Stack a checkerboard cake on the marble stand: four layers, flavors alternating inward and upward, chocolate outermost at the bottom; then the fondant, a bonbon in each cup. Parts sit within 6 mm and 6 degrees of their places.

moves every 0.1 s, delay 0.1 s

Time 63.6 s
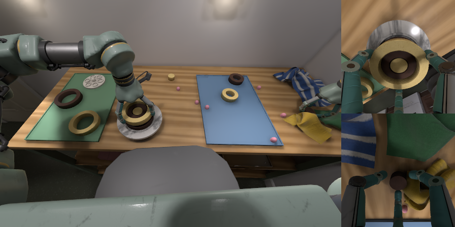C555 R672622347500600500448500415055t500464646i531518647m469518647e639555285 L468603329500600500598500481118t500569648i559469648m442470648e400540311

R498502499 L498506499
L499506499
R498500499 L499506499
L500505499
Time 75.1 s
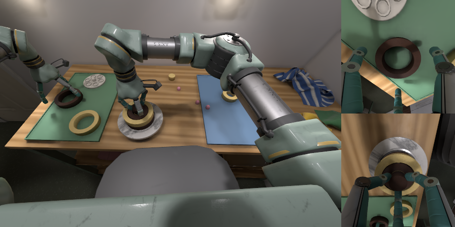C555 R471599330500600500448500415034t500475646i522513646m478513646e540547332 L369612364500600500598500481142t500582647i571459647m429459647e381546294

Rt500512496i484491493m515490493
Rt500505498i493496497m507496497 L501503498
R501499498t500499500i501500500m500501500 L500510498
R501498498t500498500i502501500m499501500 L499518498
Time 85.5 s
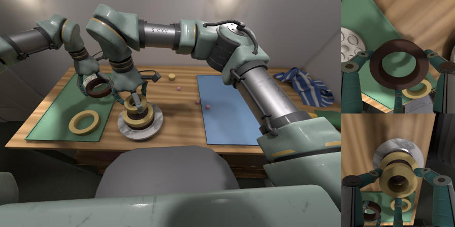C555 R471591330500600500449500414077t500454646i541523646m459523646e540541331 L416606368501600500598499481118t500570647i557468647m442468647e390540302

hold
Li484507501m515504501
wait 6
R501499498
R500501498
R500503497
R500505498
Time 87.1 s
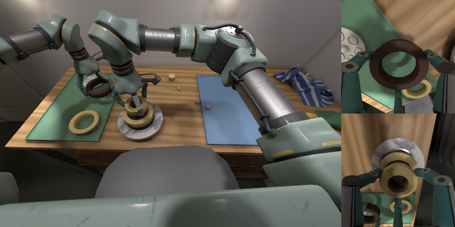C555 R470594329500600500449500414077t500454646i541523646m459523646e540543331 L416606368501600500598499481118t500570647i557468647m442467647e389540302

R501505499
R501506499
R500506499
R500506499
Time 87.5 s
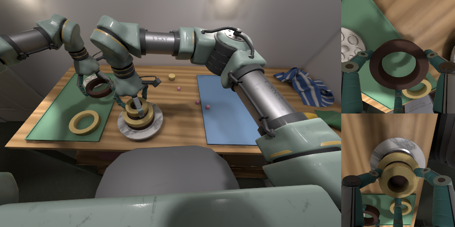C555 R470596329501600500449500414077t500454646i541523646m459523646e540544331 L416606368501600500598499481118t500570647i557468647m442467647e389540302

R499505499
R500505499 Lt500492501i483506501
R500505499
R501506499
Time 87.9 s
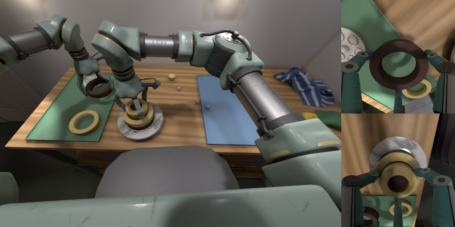C555 R470598329501600500449500414077t500454646i541523646m459523646e539546331 L416606368501600500598499481118t500569647i557467647m442467647e389540302

R501506498
hold
R501498499
R501498499
hold
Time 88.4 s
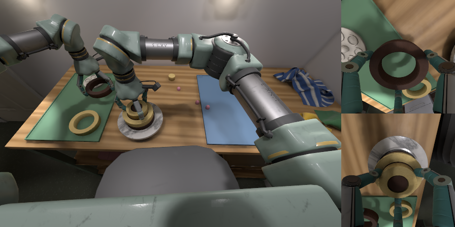C555 R470600329500600500449500414077t500454646i541523646m459523646e539547331 L416606368501600501598499481118t500569647i557467647m442467647e389540302

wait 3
Ri491497499m508495499
Rt500503500i496499500m504498500
R502497499t500499500i501500500m500501500
Rt500498500i502501500m499501500 Lt499494501i484507501m515503501
R501496499t500497500i503501500m498501500
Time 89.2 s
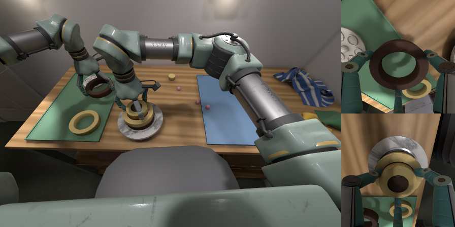C555 R470599329500600500449500414079t500453646i542524646m458524647e540547331 L416606368501600500598499481118t500569647i557467647m442467647e390540302

R501490499t500496500i503502500m497502500
R502482500t500492500i507504500m493504500
R510471506t500492500i507504500m493505500
R522466514
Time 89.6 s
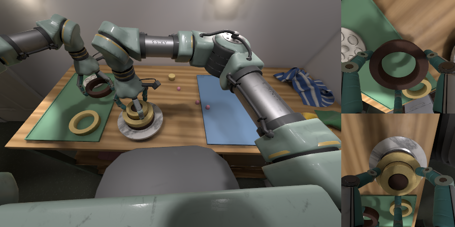C555 R470597329500600500449500414087t500448646i545526647m455525647e539545331 L416606368501600500598499481119t500569648i557467647m442467647e390540302

R537470524m497502500
R550481533 L502497499
R559493537 L503490498
R562501539 L505482498
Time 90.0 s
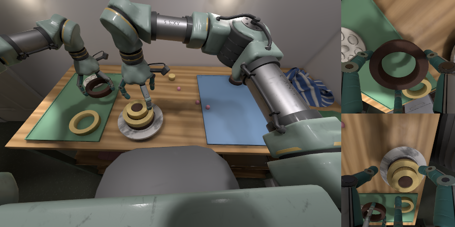C555 R479588336500600500449500414099t500443646i550529647m450529647e549538332 L416606368501600501598499481119t500569648i557467647m442467647e390540302

R563505539 L515469495
R562507540 L528460492
R561509541 L545458488
R561510541 L558463485
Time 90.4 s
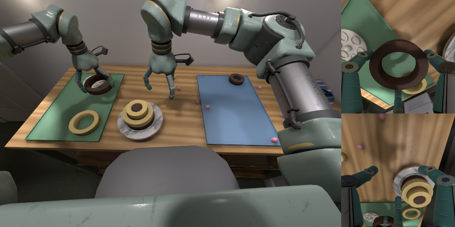C555 R499589350500600500449500414099t500442646i550529647m450529647e567538332 L419598367501600501598499481119t500569648i557467647m442466647e390536301

R561510540 L567472483
R562508541 L570481482
R563508540 L572487483
R563507540e526508493 L572491483
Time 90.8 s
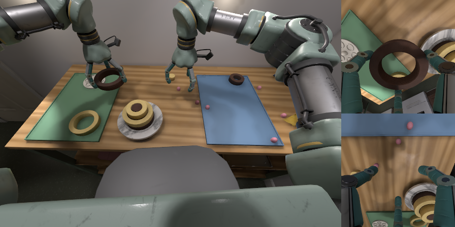C555 R521593366500600500449500414099t500442646i550529646m450529647e582539329 L442588362500600501598500481119t500569648i557467647m442466647e399529307

R562510539e520509495 L573492483
R559512539 L572491482
R558514539 L572492481
R557516538501500500500 L570493480
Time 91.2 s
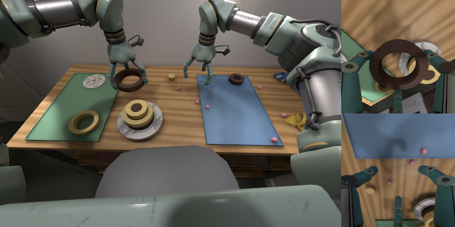C555 R538596378500600500449500414099t500442646i550529646m450529647e588541328 L463586357500600501598500481119t500569648i557467647m442466647e408527312

R551518533 L569495481
R541520527 L567496483
R526519518 L561497486
R514516510 L551499488500500500500
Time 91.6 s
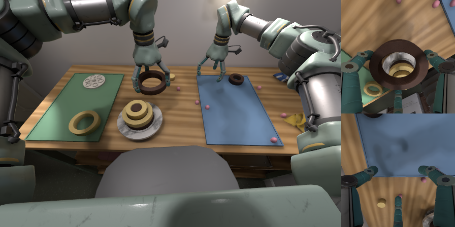C555 R557603391499600500449499414099t500442646i550529646m450529647e588545328 L489584351500600500598500481119t500569648i557467647m442466647e428526319

R505509503 L537502491
R501503500 L524504493e522509506
L512504495
hold
